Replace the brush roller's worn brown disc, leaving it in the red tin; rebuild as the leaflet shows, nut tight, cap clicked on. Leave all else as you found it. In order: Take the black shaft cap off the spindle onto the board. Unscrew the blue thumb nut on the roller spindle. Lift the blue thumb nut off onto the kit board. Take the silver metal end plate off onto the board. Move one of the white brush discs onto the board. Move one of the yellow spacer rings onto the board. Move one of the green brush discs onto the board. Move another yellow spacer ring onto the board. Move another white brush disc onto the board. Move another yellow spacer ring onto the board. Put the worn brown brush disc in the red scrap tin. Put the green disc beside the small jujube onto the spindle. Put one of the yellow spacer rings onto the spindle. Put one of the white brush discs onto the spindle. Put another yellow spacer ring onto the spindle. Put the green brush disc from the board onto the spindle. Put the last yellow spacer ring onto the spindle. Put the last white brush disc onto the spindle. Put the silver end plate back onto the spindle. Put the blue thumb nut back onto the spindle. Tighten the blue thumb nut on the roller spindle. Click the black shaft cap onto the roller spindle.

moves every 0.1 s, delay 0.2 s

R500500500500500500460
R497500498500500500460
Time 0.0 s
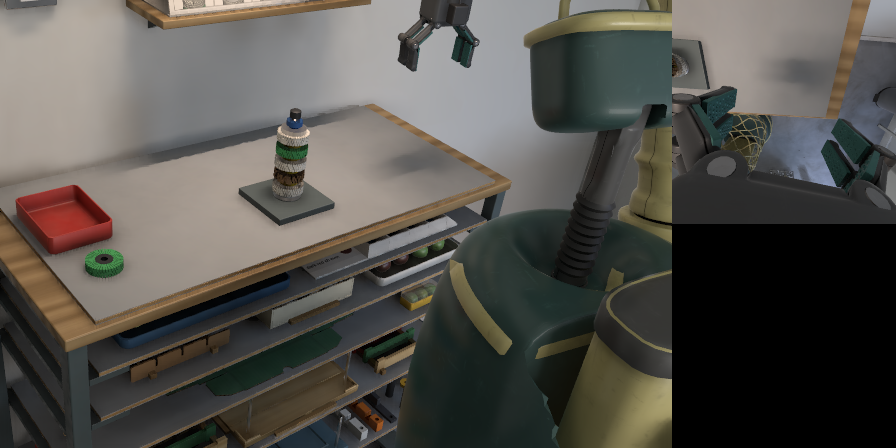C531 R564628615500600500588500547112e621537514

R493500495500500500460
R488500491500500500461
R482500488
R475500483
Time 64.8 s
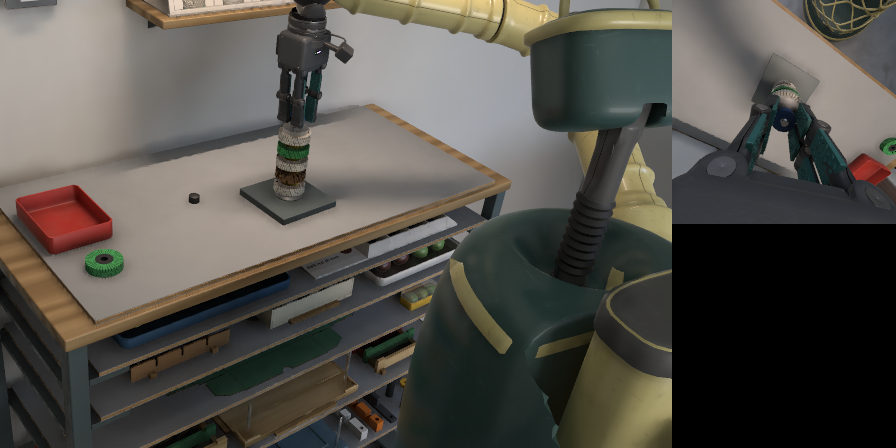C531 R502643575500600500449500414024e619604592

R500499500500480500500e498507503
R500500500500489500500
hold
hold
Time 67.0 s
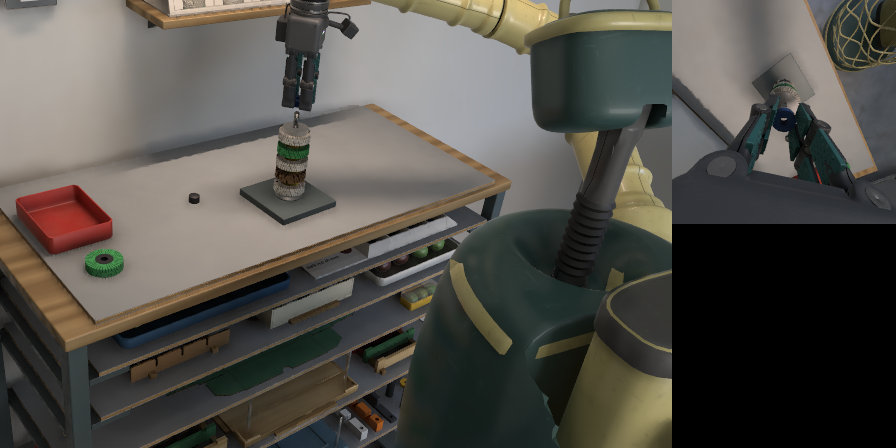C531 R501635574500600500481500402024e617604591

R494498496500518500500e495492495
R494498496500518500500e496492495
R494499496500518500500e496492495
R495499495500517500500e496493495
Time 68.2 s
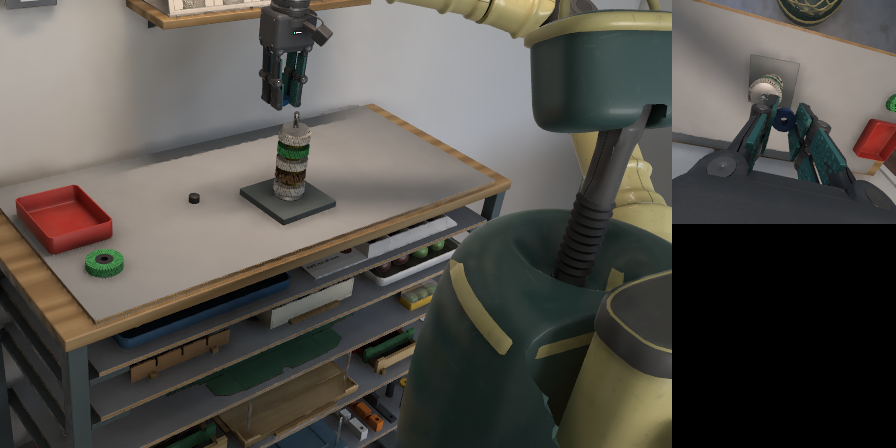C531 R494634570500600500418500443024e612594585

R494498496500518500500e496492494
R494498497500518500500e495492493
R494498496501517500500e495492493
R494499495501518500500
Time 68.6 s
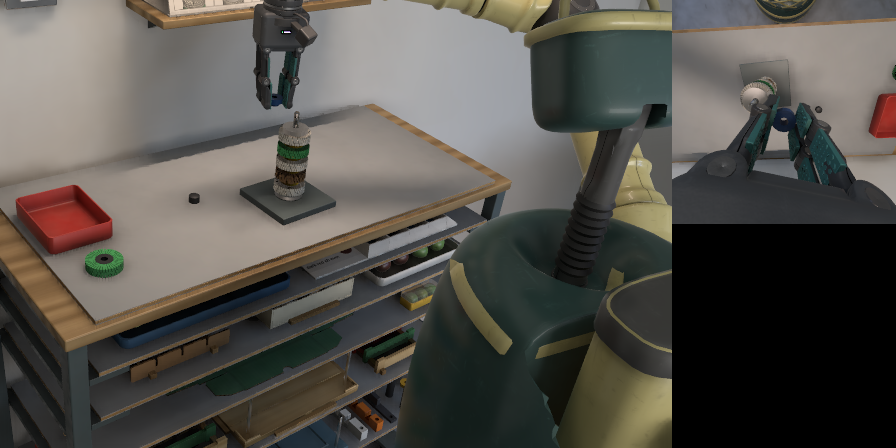C531 R491633568500600500406500467024e610591582

R493499495500518500500
R492499496500517501500
R493499496500518501500
R493499495500518500500e494493493
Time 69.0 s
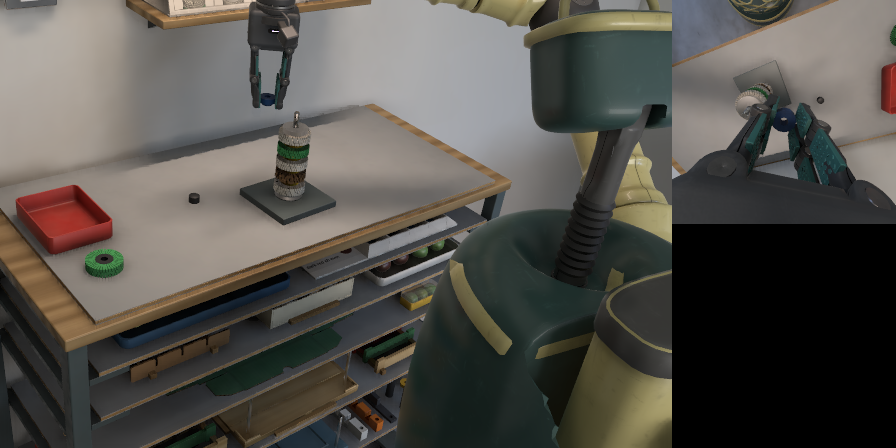C531 R487633567500600500400500496024e607586578

R493500495500518500500e493495494
R492501495500517500500
R492501494500517500500
R492500493500518500500
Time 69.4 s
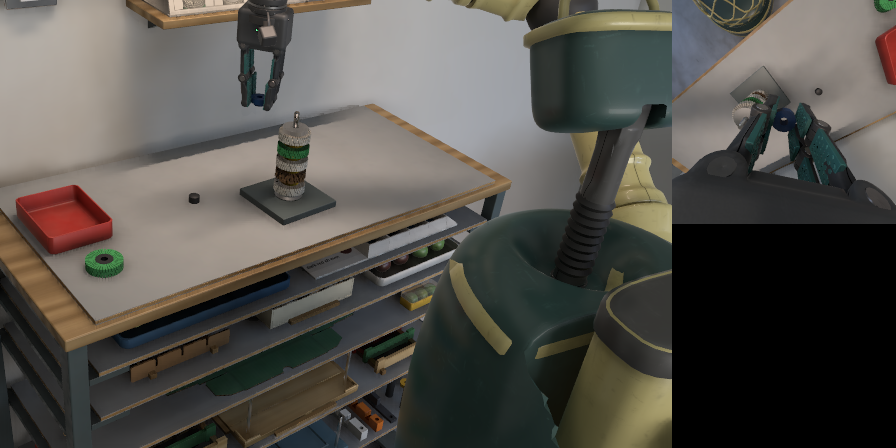C531 R485633565500600500402500520024e604584576

R491501494500518500500
R491501495500517500500e492495493
R491502494500517500500e492495493
R491503493500518500500e492494491
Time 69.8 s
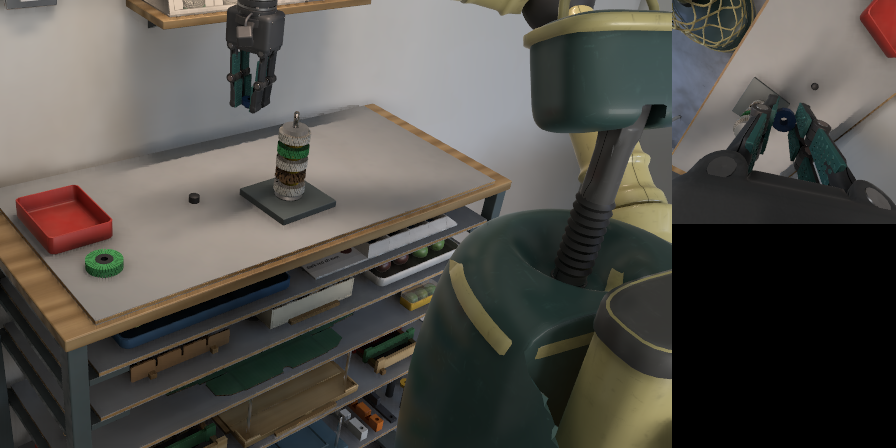C531 R481633562500600500411500545024e601580572

R491502493500518501500e492493490
R491502493501518501500e492493490
R492501494500518500500
R492501494500517500500
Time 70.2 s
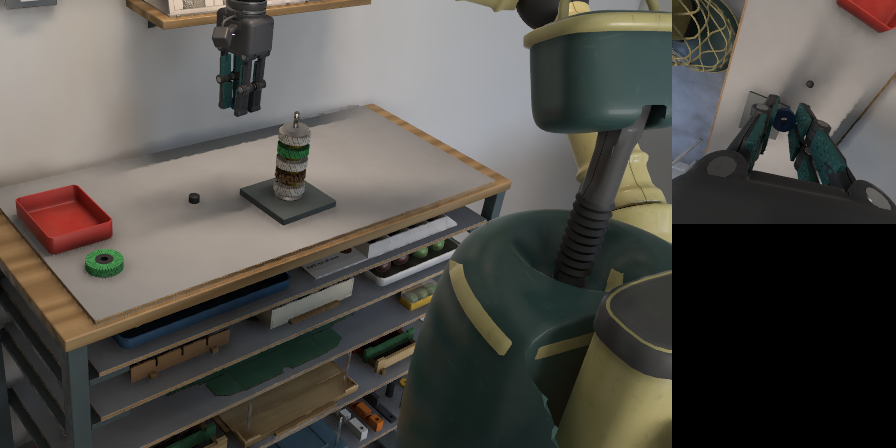C531 R477634560500600500426500567024e597578569

R492502495500517500500
R493503495500518500500
R493503495500518500500e494495492
R493504495500517500500e493496493
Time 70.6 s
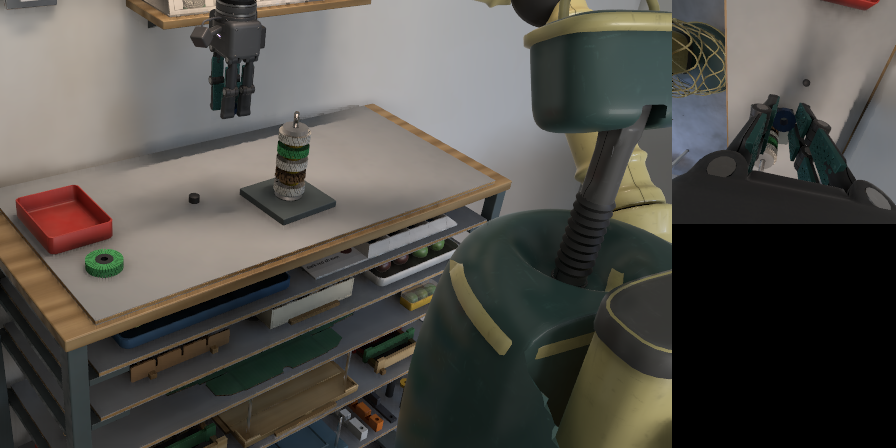C531 R473635557500600500450500586024e593574563

R494506495500517500500e494495492
R495506496500518500500e495495491
R495507497500518501500e495495492
R495507496500517501500e495495492
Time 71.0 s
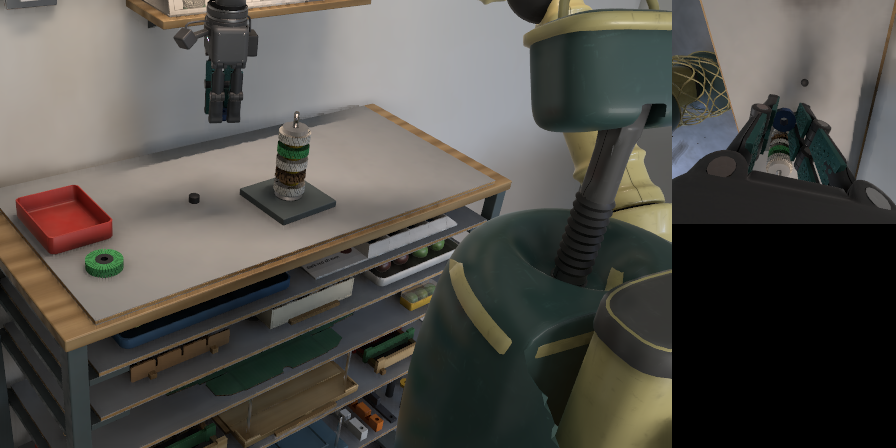C531 R470638556501600500474500597024e590572560

R495510496500517500500e494496492
R495512496500517500500e493497492
R496515498500517500500e494497493
R497516498500518500500e495497494
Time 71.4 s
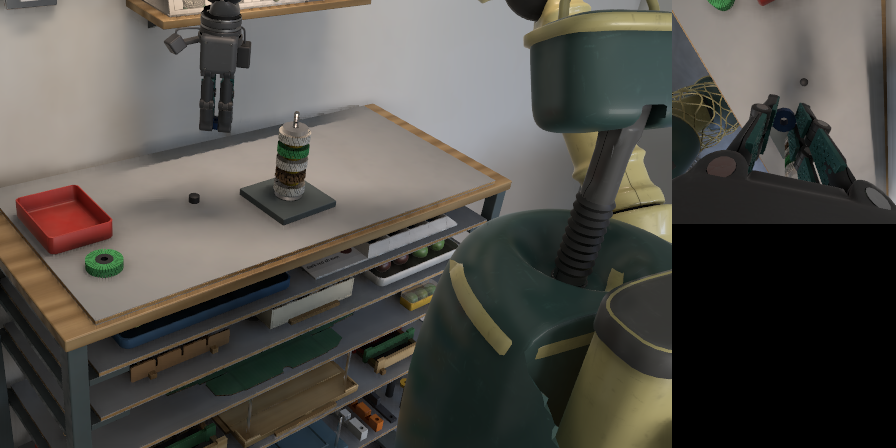C531 R468641554500600500497500600024e588570557

R498517498500518500500e495497494
R499518499500517500500e496498494
R500519500501517500500e496498494
R501520500501518500500
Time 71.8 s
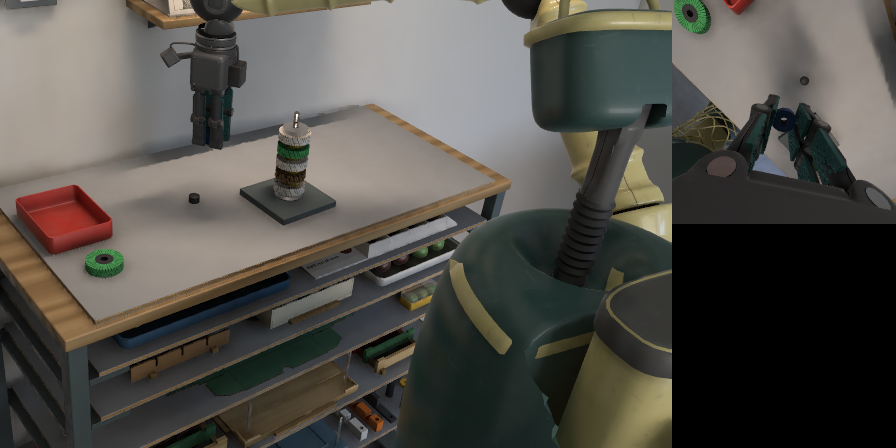C531 R467649554500600500524500597024e585569554

R501521499500518500500
R500521499500518501500
R500520500500518501500
R500519500500517500500
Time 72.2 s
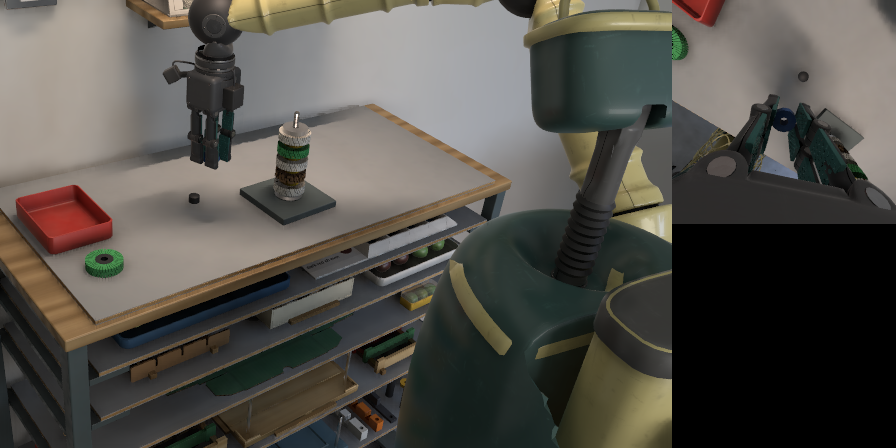C531 R467658554500600500549500587024e583568551

R500519499500517500500e493500495
R500521499500518500500
R500521500500518500500
R500520500500517500500
